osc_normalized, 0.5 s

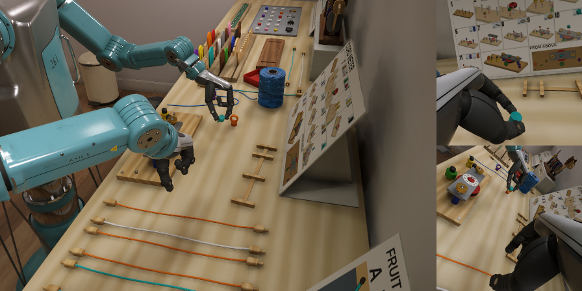R 390 -340 152, 0 0 -100, 62 79 0, 25, tips 15 19 124, 15 75 125, 7 43 74. L 544 -16 86, 0 -51 -86, -100 0 0, 6, tips 15 -31 124, 16 -60 125, 7 -44 68. Base. Camera 376 -909 643, 14 79 -59, 98 -18 -1

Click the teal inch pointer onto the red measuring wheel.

[0.000, 0.000, 0.000, 0.000, 0.000, 0.000, 0.49, 0.000, 0.000, 0.000, 0.000, 0.000, 0.000, 0.000, 0.000, 0.000, -0.045, -0.281, -0.078, -0.327, -0.010, -0.002, 1.00, 0.000, 0.000, 0.000, 0.000, 0.000, 0.000, 0.000, 0.000, 0.000, 0.000, 0.000, 0.000]
